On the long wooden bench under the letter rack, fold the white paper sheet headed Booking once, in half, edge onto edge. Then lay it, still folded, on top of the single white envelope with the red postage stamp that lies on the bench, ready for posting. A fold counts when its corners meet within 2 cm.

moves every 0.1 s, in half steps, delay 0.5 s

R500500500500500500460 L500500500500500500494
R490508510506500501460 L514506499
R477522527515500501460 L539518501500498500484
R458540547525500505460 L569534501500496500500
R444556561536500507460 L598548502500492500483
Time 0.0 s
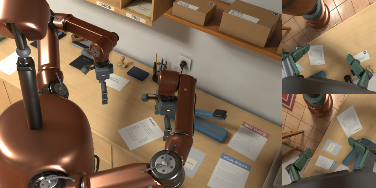C544 R535769475500600500481500598138e531721390 L468776532500600500481500598138e400713586

R431564564542500508460 L614558501500490500500
R424566559547500509460 L620562500502490500479e640600506
R420564550549500509460 L622562499502490500500
R421564544549500511460 L620564502502490498480
R421564535549500511460 L620568502502490498500
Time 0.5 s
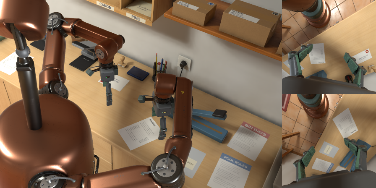C544 R531774480498600509481491598111e532724390 L475779532500600500480500598121e410722591

R422564527549500511460 L618572502502488498473
R428556518542500508463 L616574502502488498500
R441546509536500507500 L615576503502486498467
R460530505523500506500 L611580503502486498500
R480516502513500504500 L607588504501484496480
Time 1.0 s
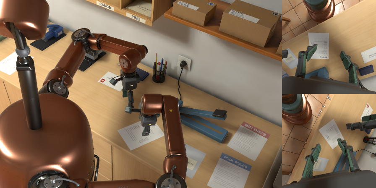C544 R515788492493591541483459589066e535741382 L500792532499600499472500596091e439745593

L592588503501482496500
L574586502501482496500
L551576502502482498500
L531564502502486498500
L517542503502490498500
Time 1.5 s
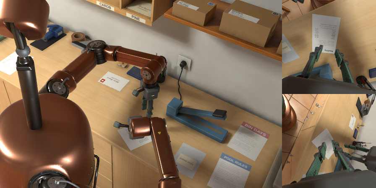C544 R503798495489577563486436576024e534759372 L524808533498600499463500593047e457757587

L507522503
hold
L500502500500498498500
hold
hold
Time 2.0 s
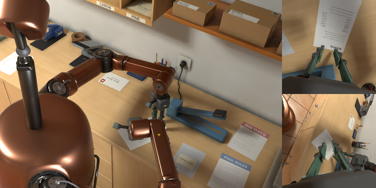C544 R502798495489576564486435575024e534761371 L537825533499600500452500588040e466766581

L500512502
L502524502
L502532502
L502530502
L502524500
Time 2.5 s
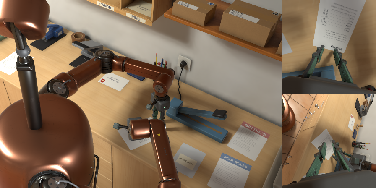C544 R502798495488576564486435575024e534761371 L538827533500600500450500587040e465767581

L500518500
hold
L498510500
hold
hold
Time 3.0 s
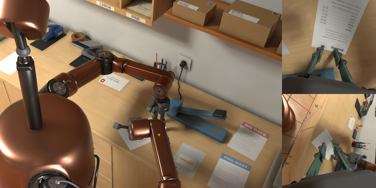C544 R502798496488576564486435575024e534761371 L538832534500600500450500587040e465769580

R488512500509500502500 L491508496500506500500
R474524501519500505500 L483506487500512500500
R457540500530500507500 L469506477500518500500
R448550496538500507500 L458506469500524500500
R444558492542500506500 L448506463500528500500
R445562488544500508500 L445506459500532502500
R448564485544500508500 L447506459500530502500
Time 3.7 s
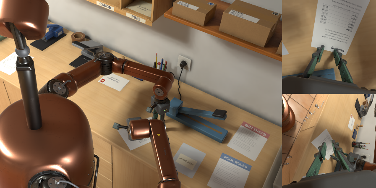C544 R502799496488576564486434574024e534761371 L538833534500600500451500587040e465770580

R452566483544500508500 L453506464498528502500
R455568480542500508500 L460506473498522502500
R460568481542498508500e463530446 L470506479500518502500
R472562483538500507500e519458484 L481506487
R489556484534502506500e552420519
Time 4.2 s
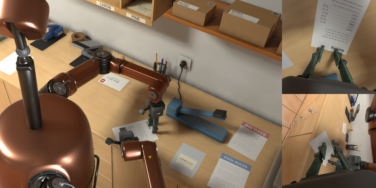C544 R492809495485556582489417555024e526782358 L531833527501600500466500594040e463770582

R497550482529504505500e554428537
R494550481528502507500e534462538
R492552481528500507500e513500534 L496504499
R495548485525498505500e501520526
R496540489521498504500e496526521
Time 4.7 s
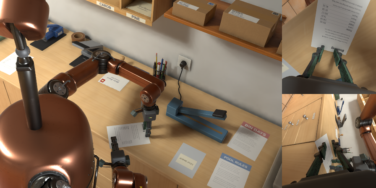C544 R482823491481527594494404527024e515796345 L523833522501600500482500598040e461770583

R497526493
R499514496506500501500
hold
hold
hold
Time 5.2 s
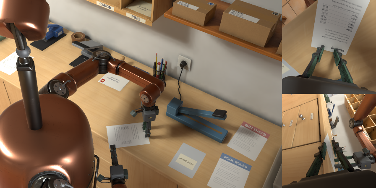C544 R481834488483506598499400506024e522789352 L523833521500600500482500598040e461770583

R495500519
R493500538500500500496
R491500549
R492498544500500500492
R494500532
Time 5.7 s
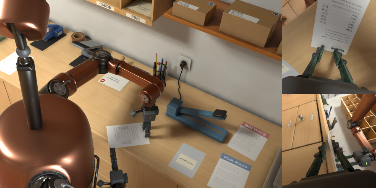C544 R481838487482500598500400500024e521791354 L523833522500600500482500598040e461770583

R495500519
hold
hold
hold
R500498500500500500484
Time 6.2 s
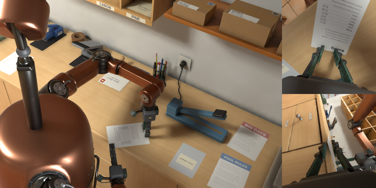C544 R480838494482500598500400500021e521795358 L523833522500600500482500598040e461770583

hold
hold
R500500500
hold
hold
R500498500500500502500
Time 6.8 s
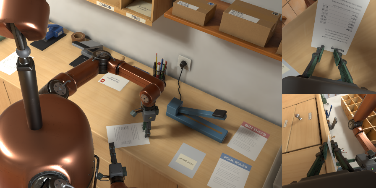C544 R479838496482500598500400500015e521796360 L523833521500600500482500598040e461770583

R500490500498500513500
R502482500496500523500
R504472501494500534500
R506468501491500540500
R508464500491500547500
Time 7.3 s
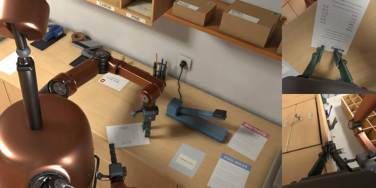C544 R479838496482500598500400500001e521796360 L523833522500600500482500598040e461770583

R508464500491500547500
R511464502491500549500
R511464502491500549500
R513464504491500549500
R515466503491500547500e519458513
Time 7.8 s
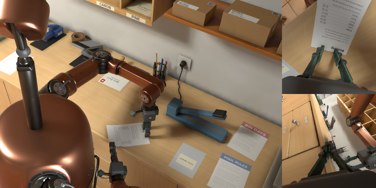C544 R480834496482500598517401503001e522793360 L523833522500600500482500598040e461770583

R517468503491500547500e518456511
R519468503491500547500e518456511
R521470504491502547500e516456509
R521472504491502547500e516456509
R523474504489502547500e514454510
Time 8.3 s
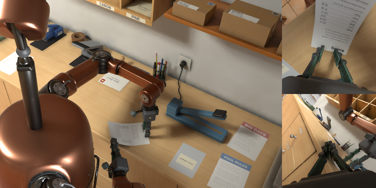C544 R482826496482501598550414510001e526786361 L523833522500600500482500598040e461770583

R525474503489500547500
R527476505489502547500
R527478505491502547500
R527482505489502547500
R529484505489502547500
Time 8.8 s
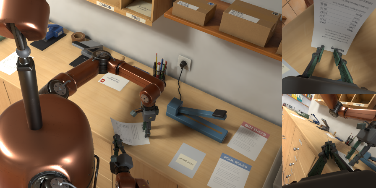C544 R486820497482502598576437515001e530776363 L523833522500600500482500598040e461770583

R530486507489502547500
R530488507489502547500
R530488507489502547500
R529492505489502547500
R532496506487504547500
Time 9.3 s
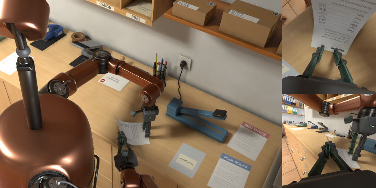C544 R492815498482503598593467518001e532767365 L523833522500600500482500598040e461770583

R532498506487504547500e506460521
R530500507487504547500
R529502505486504545500
R529504505488504545500
R529508505486504545500
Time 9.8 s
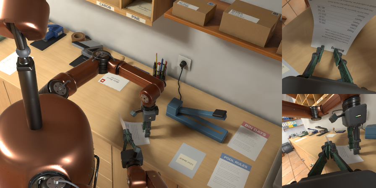C544 R498813499482505598598503518001e534758368 L523833522500600500482500598040e461770583

R527510505487506547500
R527512505487506547500
R525514505487506547500
R525516505486506545500
R521520504486506545500
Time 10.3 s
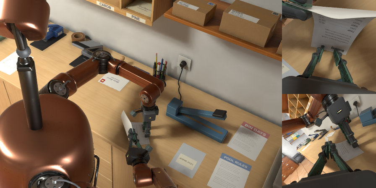C544 R504813500482509598592537514001e535750372 L523833522500600500482500598040e461770583

R521520504486508545500e501484524
R519522503486508545500
R519524503486508545500
R515528503484508546500
R513528502486508543500
